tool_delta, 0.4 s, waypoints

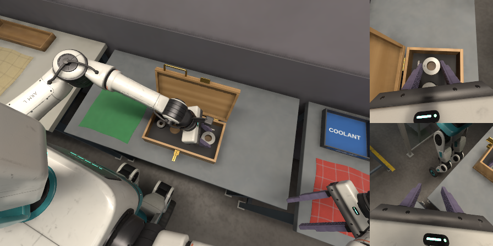R 350 617 -67, -54 82 -16, -28 0 96, 67. L 85 688 202, 47 88 -6, -13 0 -99, 58. Base. Camera 725, -1 93 36, 100 1 0

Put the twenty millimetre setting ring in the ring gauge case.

R500500500 L500500500499500500516 B500500500
